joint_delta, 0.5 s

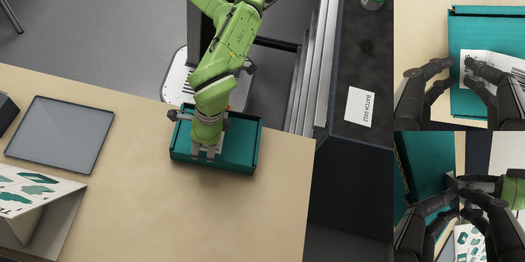R joints -48 -7 41 65 -40 -60 76, 595 130 120, 94 8 -33, 33 2 94, 1, tips 18 -10 147, 18 7 146, -18 8 146, -18 -9 147. L joints -7 41 36 18 35 -110 46, 690 132 87, 8 1 -100, -99 -7 -8, 14, tips 18 15 146, 18 -15 146, -18 -14 146, -18 15 146. Torso joints 708. Base. Camera 1036 190 841, -45 -11 -88, -26 96 2

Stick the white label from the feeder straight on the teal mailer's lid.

R484469519532512472499546t500474499i500521501m500520501r500474498 L501498497501499504497501t500501500i500500500m500499500r500501500 B500500500
